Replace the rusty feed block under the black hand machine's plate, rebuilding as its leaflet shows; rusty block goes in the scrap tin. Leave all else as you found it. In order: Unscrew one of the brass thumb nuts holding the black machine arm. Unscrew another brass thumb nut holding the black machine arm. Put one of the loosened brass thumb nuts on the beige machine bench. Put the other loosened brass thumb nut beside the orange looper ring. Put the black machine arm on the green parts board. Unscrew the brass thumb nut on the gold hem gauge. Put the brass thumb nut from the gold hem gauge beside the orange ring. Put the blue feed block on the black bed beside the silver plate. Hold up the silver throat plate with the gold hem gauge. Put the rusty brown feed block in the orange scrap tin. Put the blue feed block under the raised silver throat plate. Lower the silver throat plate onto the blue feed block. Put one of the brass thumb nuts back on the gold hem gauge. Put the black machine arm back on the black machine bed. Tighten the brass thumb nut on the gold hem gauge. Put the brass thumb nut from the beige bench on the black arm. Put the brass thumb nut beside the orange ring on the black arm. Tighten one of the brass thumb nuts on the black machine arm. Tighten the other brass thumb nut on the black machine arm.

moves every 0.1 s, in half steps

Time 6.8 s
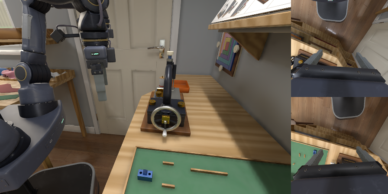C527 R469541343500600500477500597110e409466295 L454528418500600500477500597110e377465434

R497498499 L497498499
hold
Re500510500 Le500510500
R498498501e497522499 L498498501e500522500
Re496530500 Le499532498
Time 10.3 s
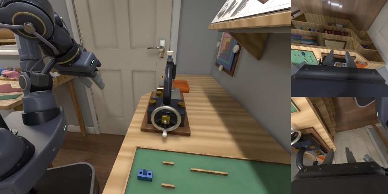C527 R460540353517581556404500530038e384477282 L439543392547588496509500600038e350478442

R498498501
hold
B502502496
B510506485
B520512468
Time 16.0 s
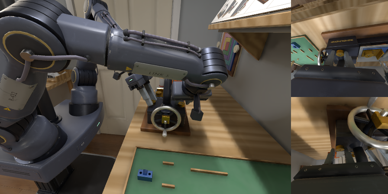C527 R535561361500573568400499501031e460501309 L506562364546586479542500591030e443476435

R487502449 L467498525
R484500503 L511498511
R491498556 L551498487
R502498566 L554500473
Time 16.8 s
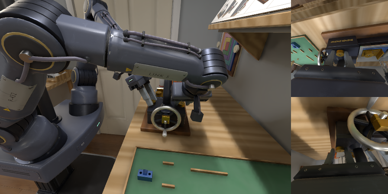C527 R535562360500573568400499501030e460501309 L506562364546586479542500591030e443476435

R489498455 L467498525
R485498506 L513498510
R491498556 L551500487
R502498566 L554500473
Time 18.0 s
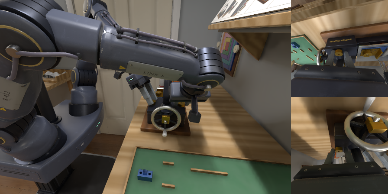C527 R534561362502573568400500502031e458500308 L510562364545587478543501590031e443476436

R509502542 L527502476
R513500495 L485500491
R505498446 L445496513
R497498432 L442496527
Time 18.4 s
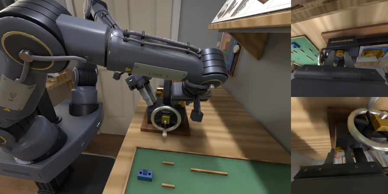C527 R535562360500573568400499501030e460501309 L506562364546586479542500591031e443476434

R489498455 L467498525
R485498506 L513500510
R489498557 L552500489
R502498566 L554498473
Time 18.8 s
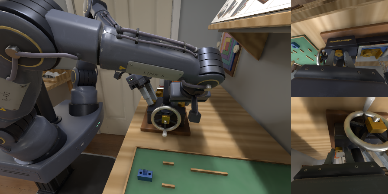C527 R534561362502573568400500502031e458500308 L511562363545587478542501591031e443476436

R509502542 L527500476
R512500493 L483498490
R505498446 L445498513
R496498434e493500479 L442498527
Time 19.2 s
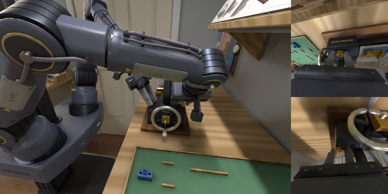C527 R535562360500573568400499501031e460502309 L506562364546586479542500591031e443476434

R489498455 L468498527
R486498504 L513498510
R490498554 L551498487
R497498564 L556500478
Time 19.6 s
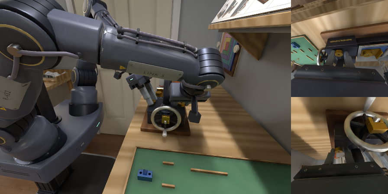C527 R534561362502573568400500502031e458500308 L511562364545587478543501591030e443476435

R496500541 L533500490
hold
hold
hold
R505498502 L494500492
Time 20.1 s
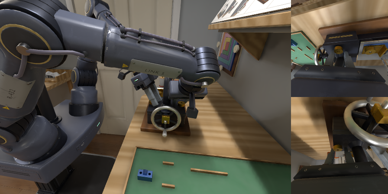C527 R534562366501573568400500502030e458499310 L513562363545586478542501591030e445477433

R514498496 L486500487
R513500464 L460498502
R502500434 L438498524
R491500439 L451498527
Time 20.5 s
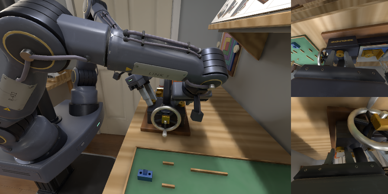C527 R535562360500573568400499501030e460501308 L506562364546586479542500591030e441476435

R485498476 L489498520
R487498531 L535500500
R496498567 L560498479
R505504557 L545500472
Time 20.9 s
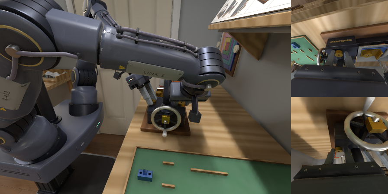C527 R534561362502573568400500502031e458500309 L510562364545587478542501591030e444476434

R511504521 L507500480
R510498467 L460498502
R501496436 L437496525
R493496442 L453498527
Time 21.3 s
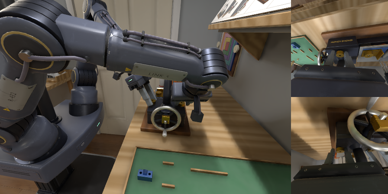C527 R535562360500573568400499501031e459501308 L506562364546586479542500591030e441476435

R487498479 L491498519
R487500531 L535500500
R498500566 L558498478
R505500559 L543500473
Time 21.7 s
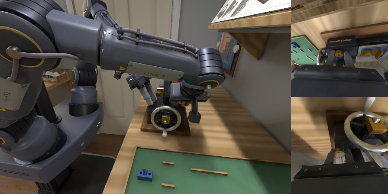C527 R534562362502573568400500503030e458500309 L511562364545587478543501590030e444476434

R510498519 L506500482
R507498466 L461498501
R501496435 L438498522
R494498444 L455498528
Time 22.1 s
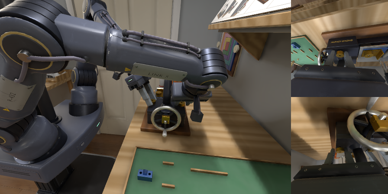C527 R535562359500573568400499501031e459501308 L506562364546586479542500591031e441476435

R486498482 L491498519
R484500535e494486516 L534500499
R495498565 L557498476
R507500553 L543500473
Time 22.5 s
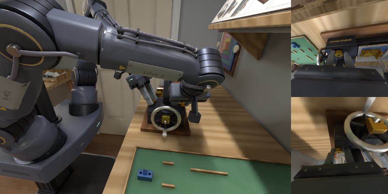C527 R534562362501573568400500502030e458499309 L511562364545587478542501591031e444476434

R513498521 L507500480
R510498467 L460498502
R501498435 L437498525
R493498442 L453498527
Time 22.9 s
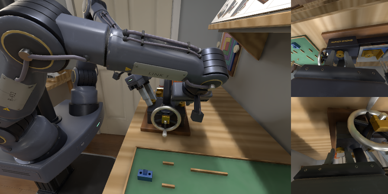C527 R535562359500573568400499501030e459501308 L506562364546586479542500591031e441476435

R484498483 L491500519
R486500534 L536500498
R495500565 L558498478
R506500554 L543500473
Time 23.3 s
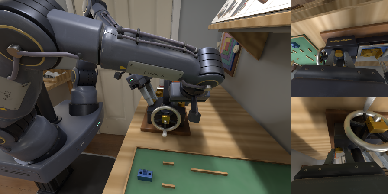C527 R534561363502573568400500502030e458500309 L511562364545587478542501591030e444476434

R510500519 L507498482
R506496484 L480496498
R495494467 L468494516
R493494473 L475496517
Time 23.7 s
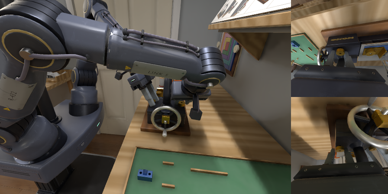C527 R535561362501573568400500502030e459501309 L509562363545587479542500591030e443476434

hold
hold
R498500501500500500470 L500500500500500500470
L498498501
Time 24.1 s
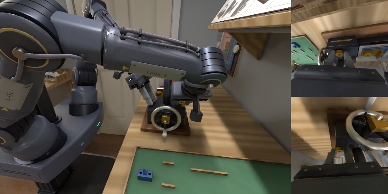C527 R535561361501573568400500502030e459500308 L508562364545586478542500591030e442476435

hold
hold
hold
hold
R498498501500498500500 L498498501500498500500
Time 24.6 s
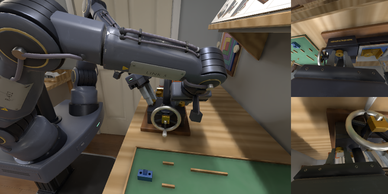C527 R535561361501573568400500502026e459500308 L508562364545586478542500591026e442476435

R498492501500484500500 L498494501500484500500
R497488499500472500500 L500488500500472500500
R497490499500478500500 L500490500500478500500
hold
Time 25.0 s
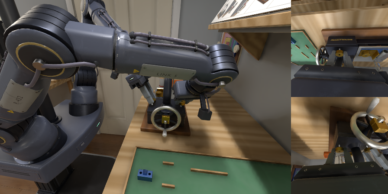C527 R535560361491573568401499488026e463504310 L508560364547587485529500596026e441476432

R498498501499498498500 L498498501499498498500
R498498501
hold
R498496501 L496496502
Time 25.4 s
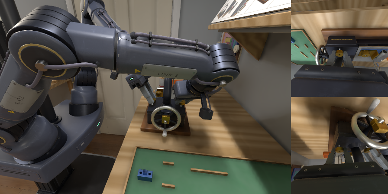C527 R535560361491573567401500487026e463505310 L508560364548586485529500596026e441475432

R497486497500506500500 L494484507
R497476493500514500500 L489472515
R496474484502530499500 L477474538
R496480480502544499500 L467486560
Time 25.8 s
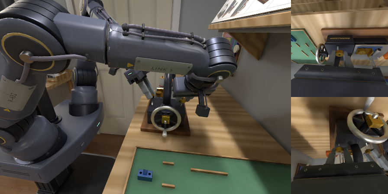C527 R534556359499573568400500498026e458500308 L506556368548586485529500596026e438475437

R494482475502550499500 L466502579
R492480471500550500500 L473516590
R483474464500544500500 L487534588
R467468458498538501500 L504550576
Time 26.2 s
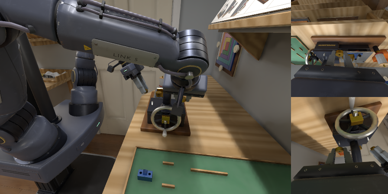C527 R532552353522573565406500533026e444489304 L501560385548586485529501596026e429475449

R443462448494528502500 L520560546
R425458447493520503500 L526564520
R405472456493514505500 L525554502
R396492475495508504500 L521540498500502500500
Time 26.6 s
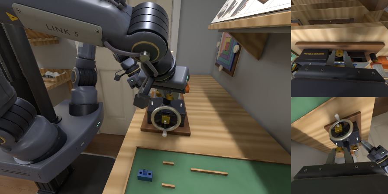C527 R518545343532575557413500549026e424480302 L506572391548586485529501596026e434475446

R393516489495504504500 L516530496
R399538497 L512522497
R418566502500500500500 L506512498
R441588503504500498500
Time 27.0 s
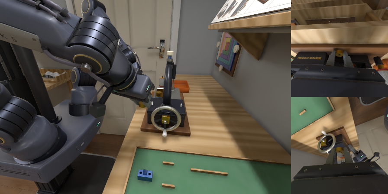C527 R498553341533577556414500551026e407477301 L509577390548586485529501596026e439476442

R463602505504500498500
R480602504504500498500 L500500500
R486592504503502497500e550512490
R487570501503502497500e544512490
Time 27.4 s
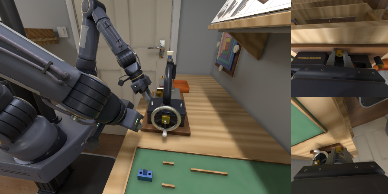C527 R493574342534574558414499551026e414479299 L509577390548586485529501596026e439476442

R492550501e533512490
R496534502e527512491
R498518501e516506496
hold
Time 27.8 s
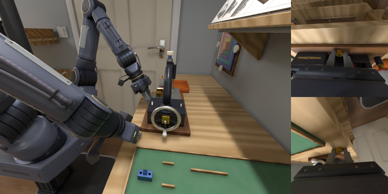C527 R492582342535574558414500551026e420481297 L509577390548586485530501596026e439476442

hold
R498498501500500500500
R498500501500500500514 L498500501500500500514
R498500501500500500512 L498500501500500500512
hold
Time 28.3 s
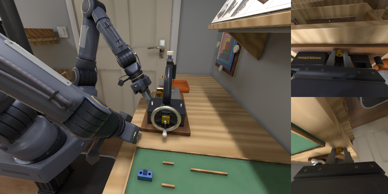C527 R492582342535573558414500551034e420481297 L509577390548586485530501596026e439475442

R500498500
hold
hold
R498494501500500500512 L496494502
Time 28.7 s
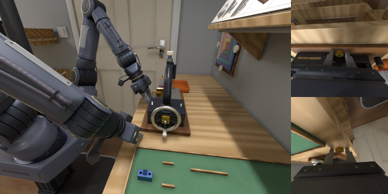C527 R492582342535573558414500551038e420481297 L509578390548586485530501596038e439476442

R498472501 L484474504
R498444501 L473450507
R499416503 L465424510
R501400502 L470410511500498500500
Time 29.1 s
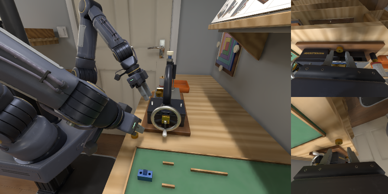C527 R492572342535573558414500551050e412478300 L504568392548586485530501596038e431475449

R505394502 L495414504500494500500
R509394505500498500500 L523432497500490500500
R521398515496494502500 L543460493500484500500
R532408525494488502500 L543482495500482500500
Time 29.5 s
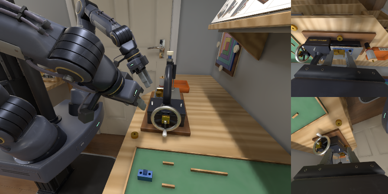C527 R494550343533574558413500550050e403476302 L507554391549586488523501597038e428475451

R547420539491482504500 L530494498502488499500
R557432547489478505500
R565444555486476504500 L501498502
R567454556486476504500
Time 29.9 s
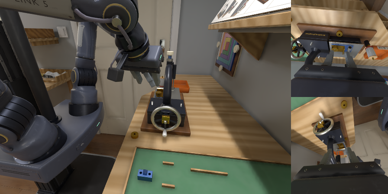C527 R506535352523580556407501537050e416477304 L511554391550586491517500598038e431475449

R570456557485476506500
R567458554487476505500
R554466545490480502500
R537474532492486501500
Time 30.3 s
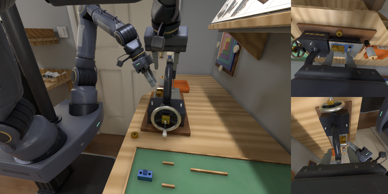C527 R519527363510586550402499521050e438483313 L512554391550586491518500598038e431475449

R520484516
hold
R498498501 L497500499
hold
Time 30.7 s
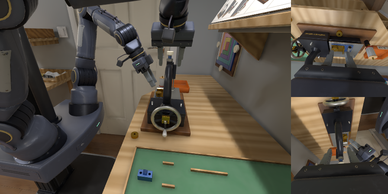C527 R522525365508587549402500518050e442485316 L511553391550586491518500598038e431475449

hold
hold
R499514509500498500500
R503530516
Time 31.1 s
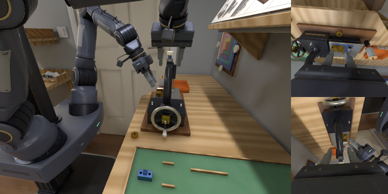C527 R522526366508587549402500517050e442485316 L511554391550586491518500598038e431475449

R503540523
R501538523
R500536522
R502532519
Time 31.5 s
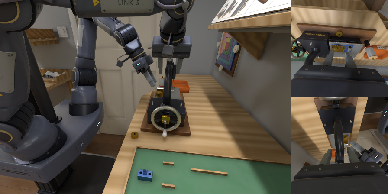C527 R523535371508587549401499517050e444486317 L511554391550586491518500598038e431475449

R500518511
hold
hold
R498498501499500498460
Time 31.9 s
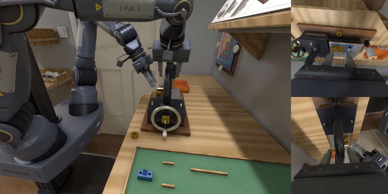C527 R523537372508587549401500517050e445486317 L511554391550586491518500598038e431475449

R498500501500500500460
R497500499500500500460
hold
R497498499500500500460
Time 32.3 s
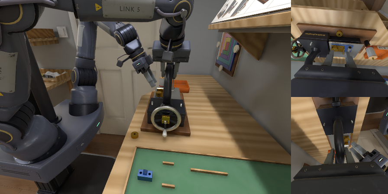C527 R523537372508587549401500517026e444486317 L511554391550586491518500598038e431475449

R498498501500500500467
hold
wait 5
R500482500
R500464500
